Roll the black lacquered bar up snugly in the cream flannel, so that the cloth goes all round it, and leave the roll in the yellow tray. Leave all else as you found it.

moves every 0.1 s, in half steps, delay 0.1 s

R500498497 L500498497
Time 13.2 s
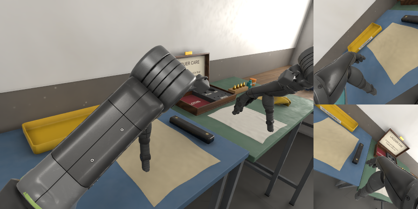C525 R579566384500600500443500582096t515488623i521606624m504606625r487607622l472604602e670505351 L491566338500600500557500418096t515512623i521394624m504394625r487393622l472396602e459562272

B504504503
B513513511
B523524519
B530531525
B529530524
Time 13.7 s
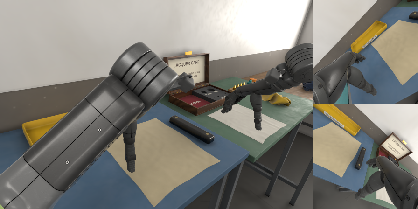C525 R562566385500600500439500579096t515488623i521606624m504606625r487607622l472604602e653504356 L476566334500600500561500421096t515512623i521394624m504394625r487393622l472396602e446562267

B522522518
B511510508
hold
hold
hold
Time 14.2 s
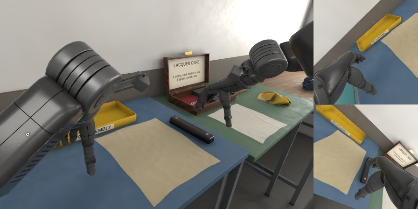C525 R551566386500600500437500578096t515488623i521606624m504606625r487607622l472604602e644505360 L467565333500600500563500422096t515512623i521394624m504394625r487393622l472396602e439562265

hold
hold
hold
hold
hold
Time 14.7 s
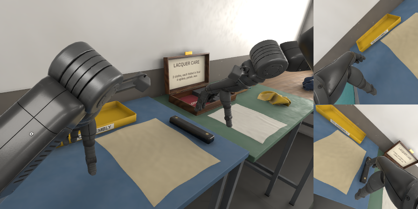C525 R549566386500600500437500577096t515488623i521606624m504606625r487607622l472604602e643505360 L465566333500600500563500423096t515512623i521394624m504394625r487393622l472396602e438562264

R502498499 L502498499
R505496507
R513490515500502500500 L499500498
R526484526503504500500
R538480537503506500500e530518491
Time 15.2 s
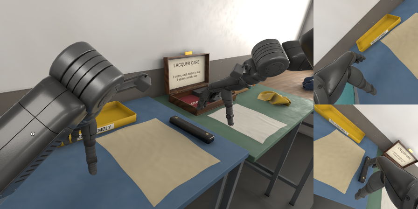C525 R552565389500600500438500578096t515488623i521606624m504606625r487607622l472604602e645507360 L465566333500600500563500422096t515512623i521394624m504394625r487393622l472396602e438562264

R551478548503506500500e538524488
R561478555501506502500e545532488
R569480559498506501500e550544491
R578486562497504502500e551554493
R584496561494502502500e550564494
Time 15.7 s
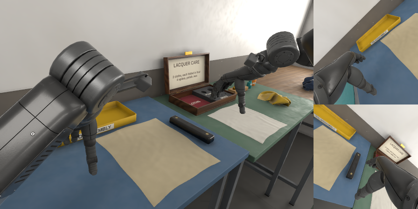C525 R567561403498600500442499581096t515488623i521606624m504606625r487607622l472604602e657516358 L466566333500600500563500422096t515512623i521394624m504394625r487393622l472396602e439562264

R586506557494498502500e548572495
R583520552491492501500e542580500
R577532546488486504500e533592509
R562548539486478505500e520598518
R545558532486470505500e508594521
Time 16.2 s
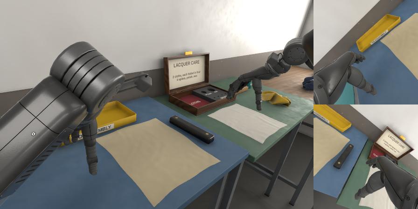C525 R587567416495599490434504575096t515488623i521606624m504606625r487607622l472604602e666538359 L466566333500600500563500422096t515512623i521394624m504394625r487393622l472396602e439562264

R523564525487464506500e492590530
R501568519487456506500
R478566513491450509500e463590545
R459564507494444509500e448576551
R441552503497438510500e434558556
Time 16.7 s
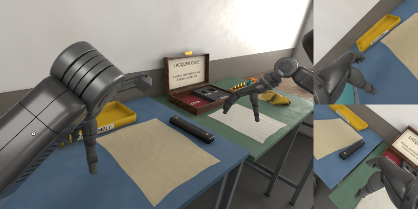C525 R586584421494597478410504544096t515488623i521606624m504606625r487607622l472604602e660560368 L466566333500600500563500423096t515512623i521394624m504394625r487393622l472396602e438562264

R424544497501434509500e424552556
R415532494507434510500e417534556
R411520492510434510500e414522551
R411506489511434509500e410504549
R415498487513436508500e411494543
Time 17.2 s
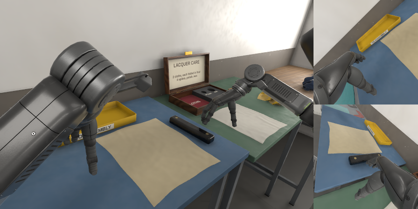C525 R566592421499598481401496488096t515488623i521606624m504606625r487607622l472604602e639568382 L466566333500600500563500423096t515512623i521394624m504394625r487393622l472396602e438562264

R419490486515440507500e416482537
R428484487516448506500e421478531
R436478489515452504500e428472523
R446476489515458504500e438468519
R453476489514464502500e444470515
